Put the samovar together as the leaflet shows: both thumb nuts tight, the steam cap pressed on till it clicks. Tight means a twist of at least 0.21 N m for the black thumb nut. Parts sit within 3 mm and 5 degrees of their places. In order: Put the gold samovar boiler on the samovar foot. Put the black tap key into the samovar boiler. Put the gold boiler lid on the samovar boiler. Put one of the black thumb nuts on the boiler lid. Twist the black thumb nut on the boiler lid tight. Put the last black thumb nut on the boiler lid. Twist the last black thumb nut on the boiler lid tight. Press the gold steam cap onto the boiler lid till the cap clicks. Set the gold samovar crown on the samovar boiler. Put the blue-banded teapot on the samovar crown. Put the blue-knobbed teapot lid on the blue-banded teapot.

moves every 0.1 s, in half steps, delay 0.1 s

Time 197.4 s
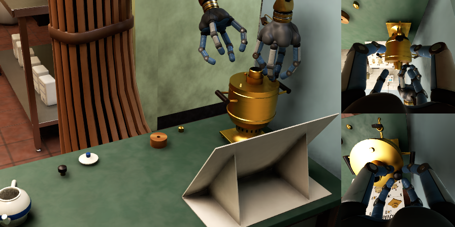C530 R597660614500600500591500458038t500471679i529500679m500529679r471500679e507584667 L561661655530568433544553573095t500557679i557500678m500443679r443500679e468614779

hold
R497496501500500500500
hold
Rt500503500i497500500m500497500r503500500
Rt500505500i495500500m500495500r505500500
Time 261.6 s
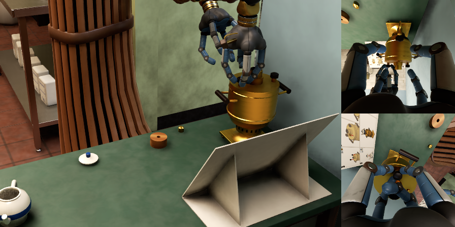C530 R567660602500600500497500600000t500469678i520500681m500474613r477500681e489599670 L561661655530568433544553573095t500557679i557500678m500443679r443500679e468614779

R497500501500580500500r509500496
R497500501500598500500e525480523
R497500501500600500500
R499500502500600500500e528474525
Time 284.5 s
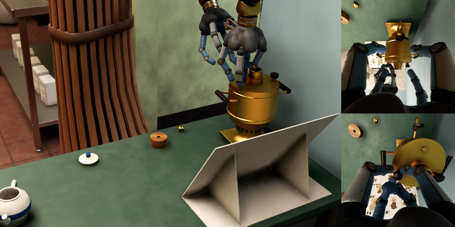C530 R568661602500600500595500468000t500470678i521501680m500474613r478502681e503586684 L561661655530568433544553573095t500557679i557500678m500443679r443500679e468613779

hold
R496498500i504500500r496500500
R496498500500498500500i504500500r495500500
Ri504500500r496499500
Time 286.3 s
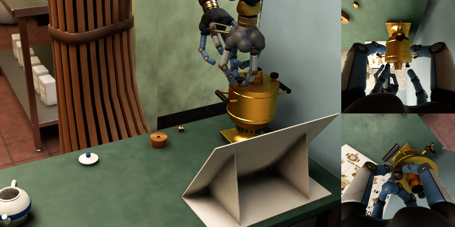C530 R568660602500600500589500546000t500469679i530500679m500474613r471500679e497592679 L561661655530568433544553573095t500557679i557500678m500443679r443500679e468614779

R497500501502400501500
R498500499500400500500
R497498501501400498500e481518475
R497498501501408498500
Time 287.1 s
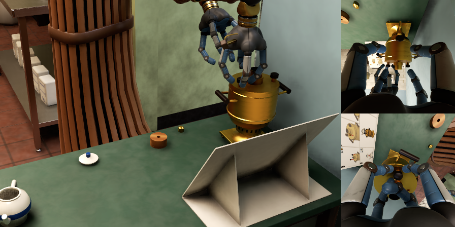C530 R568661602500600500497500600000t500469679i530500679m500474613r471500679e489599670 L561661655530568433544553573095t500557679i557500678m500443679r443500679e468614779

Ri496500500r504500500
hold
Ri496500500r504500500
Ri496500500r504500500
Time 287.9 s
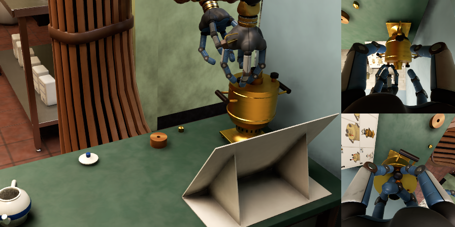C530 R568660602500600500497500600000t500469679i522500679m500474613r477500680e489599670 L561661655530568433544553573095t500557679i557500678m500443679r443500679e468614779

Ri496500500r504501500
Ri496500500r504502500
Ri495500499r505502499
Ri493500497r507502497
Ri491499496r509501496
R497500501500508500500
R497500501501542498500
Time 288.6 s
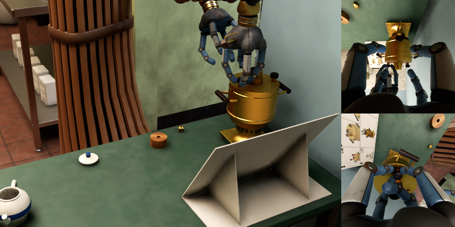C530 R568660602500600500497500600000t500470678i521500681m500474613r478500681e489599670 L561661655530568433544553573095t500557679i557500678m500443679r443500679e468614779

R497500501501580498500e521482521
R497500501500598500500
R497500501499600502500
R497500501499600502500e528474525
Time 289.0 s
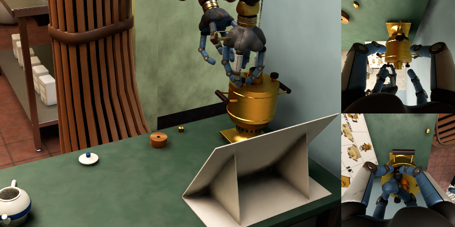C530 R568660602500600500547500588000t500470678i520497681m500474613r478503681e492597674 L561661655530568433544553573095t500557679i557500678m500443679r443500679e468614779

R497500501500600500500
R497500501500600500500e529472523
R497500501499598502500
R497500501499598502500e531468519
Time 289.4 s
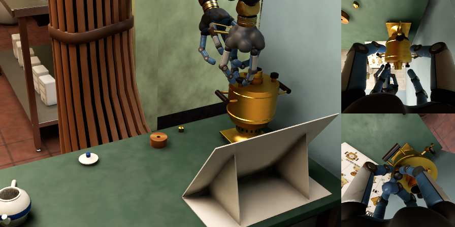C530 R568660602500600500595499531000t500470678i520497681m500474613r478504681e498591680 L561661655530568433544553573095t500557679i557500678m500443679r443500679e468614779

R497500501500592500500
R497500501500558500500
hold
R496500498500502500500
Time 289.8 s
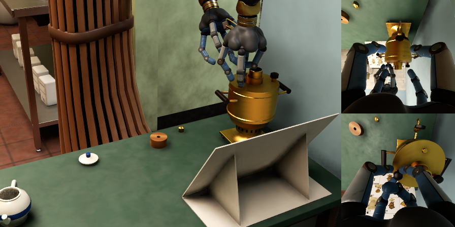C530 R568660602500600500595500470000t500470678i520498681m500474613r478504681e502586684 L561661655530568433544553573095t500557679i557500678m500443679r443500679e468614779

hold
Ri504500500r496500500
hold
Ri504500500r496500500
Ri504500500r495500500
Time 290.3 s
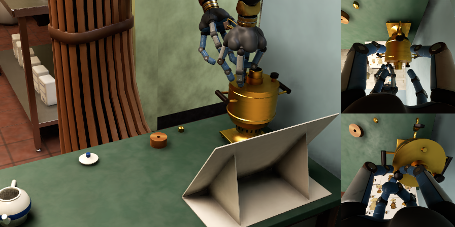C530 R568661602500600500595500469000t500470678i522498680m500474613r476504681e502586684 L561661655530568433544553573095t500557679i557500678m500443679r443500679e468614779

R497498501i504501500r496498500
Ri504502500r496497500
Ri504502500r497497500
Ri504501500r498498499
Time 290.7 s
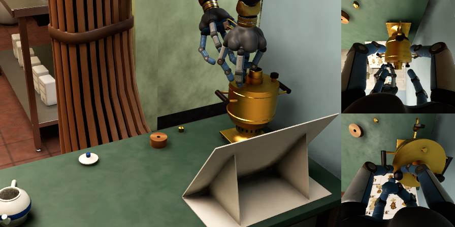C530 R568661602500600500595500469000t500470678i527498680m500474613r471502681e502586684 L561661655530568433544553573095t500557679i557500678m500443679r443500679e468614779

Ri503501499
Ri501501499r500499499
Rr501499499
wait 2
R498498499500458500500
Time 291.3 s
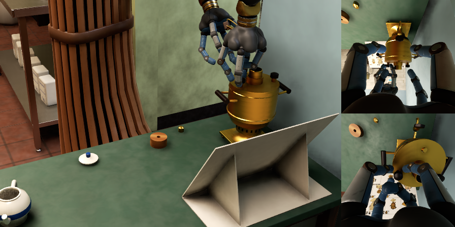C530 R568661602500600500595500469000t500469679i530500679m500474613r471500679e502586684 L561661655530568433544553573095t500557679i557500678m500443679r443500679e468614779

R498498499500416500500e484522479
R496498498500400500500
R496498498500400500500e476526475
R496500500500400500500
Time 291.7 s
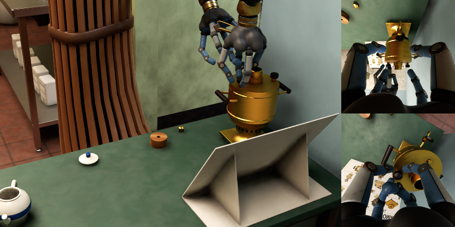C530 R568660602500600500598500519000t500469679i530500679m500474613r471500679e499590680 L561661655530568433544553573095t500557679i557500678m500443679r443500679e468614779

R497500501501400498500e479522474
R497500501503400499500
R498498499501402498500
R497498501501400498500e479518474
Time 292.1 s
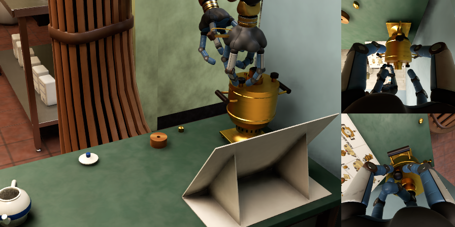C530 R568660602499600500557500582000t500469679i530500679m500474613r471500679e493596675 L561661655530568433544553573095t500557679i557500678m500443679r443500679e468614779

R496498500501408498500
R496498500501444498500
R497500501500480500500
R497500501500498500500
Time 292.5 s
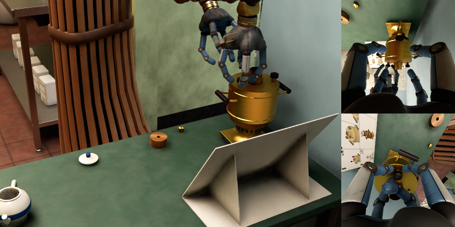C530 R567660602500600500498500600000t500469679i530500679m500474613r471500679e489599670 L561661655530568433544553573095t500557679i557500678m500443679r443500679e468614779

hold
Ri496500500r504500500
R498498499
Ri496500500r504500500
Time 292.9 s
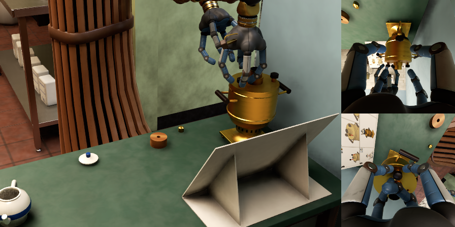C530 R567661602500600500497500600000t500469679i529500679m500474613r471500679e489600670 L561661655530568433544553573095t500557679i557500678m500443679r443500679e468614779

Ri496500500r504500500
Ri496500500r504500500
Ri496500500r504500500
Ri496500500r504500500
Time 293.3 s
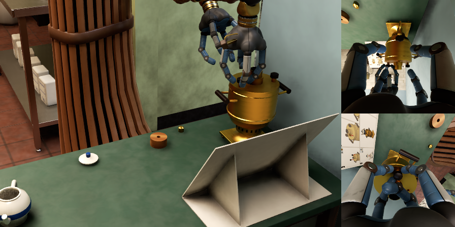C530 R567661602500600500497500600000t500469679i524500680m500474613r476500679e489599670 L561661655530568433544553573095t500557679i557500678m500443679r443500679e468614779

Ri496500500r504501500
Ri496500499r504501500
Ri495499499
Rr506501499
Ri495499499r507501497
Ri493499497r509501496
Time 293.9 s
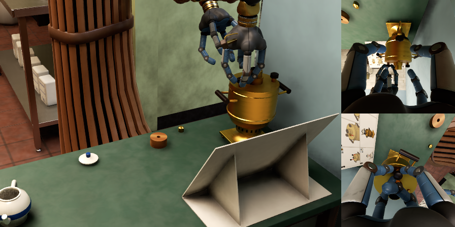C530 R568660602500600500497500600000t500469678i521500681m500474613r478500682e489599670 L561661655530568433544553573095t500557679i557500678m500443679r443500679e468614779

R496500500500506500500i491499496r509501496
R496500500500542500500r509501496e512490512
R497500501500580500500
R499500502500598500500e526478524
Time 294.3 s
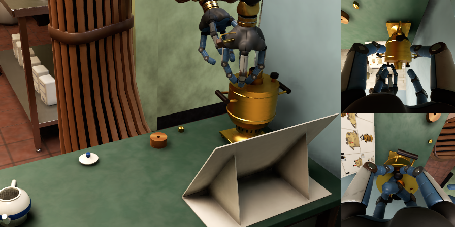C530 R567660602500600500519500598000t500470678i520498681m500474613r478503681e490599671 L561661655530568433544553573095t500557679i557500678m500443679r443500679e468614779

R497500501500600500500
R497500501500600500500e528474525
R497500501499600502500
R497498501499600502500
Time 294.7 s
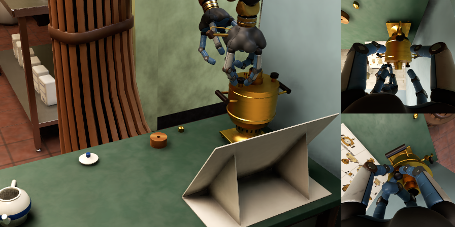C530 R568660602501600500582499557000t500470678i520497680m500474613r478504681e495594677 L561661655530568433544553573095t500557679i557500678m500443679r443500679e468614779

R497498501500600500500e530470521
R497498501500600500500
R496498500499592502500
R496498500499556502500
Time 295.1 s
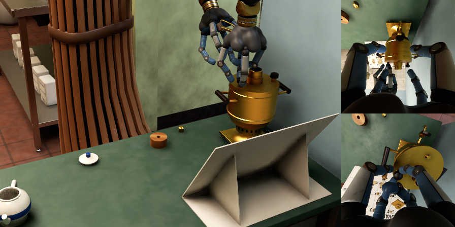C530 R568660602500600500599500484000t500470678i520497681m500474613r479504681e501588682 L561661655530568433544553573095t500557679i557500678m500443679r443500679e468614779

hold
R496498498500502500500
hold
Ri504500500r496500500
hold
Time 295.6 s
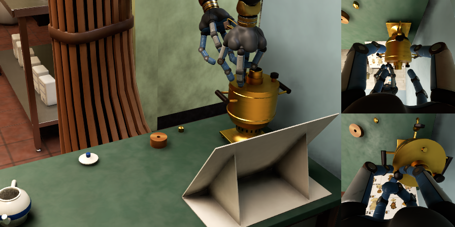C530 R568660602500600500595500469000t500470678i521498681m500474613r479505681e502586683 L561661655530568433544553573095t500557679i557500678m500443679r443500679e468613779

Ri504500500r496500500
Ri504500500r495500500
Ri504501500r496498500
Ri504502500r496497500
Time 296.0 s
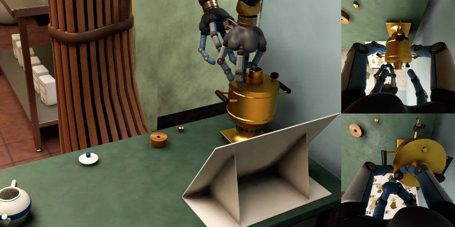C530 R568660602500600500595500469000t500470678i525498681m500474613r474505681e502586683 L561661655530568433544553573095t500557679i557500678m500443679r443500679e468613779

Ri504502500r497497500
hold
Ri502501499r499498499
hold
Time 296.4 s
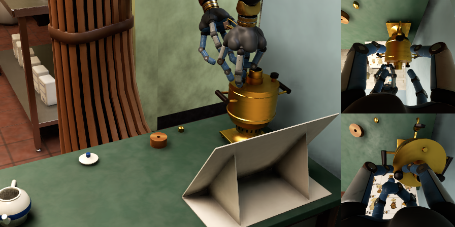C530 R568660602500600500595500469000t500470678i530500680m500474613r470501681e502586683 L561661655530568433544553573095t500557679i557500678m500443679r443500679e468614779

Ri500500499r500499499
Rr500500499
hold
R497498501500494500500
R497498501500458500500e495508491
R497500501500420500500
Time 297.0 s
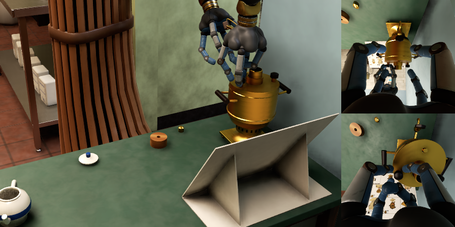C530 R568660602500600500597500475000t500469679i530500679m500474613r470500679e502586683 L561661655530568433544553573095t500557679i557500678m500443679r443500679e468614779

R496500498501402498500e478526476
R496500498501400498500
R497500501500400500500
R497500501500400500500e479522474
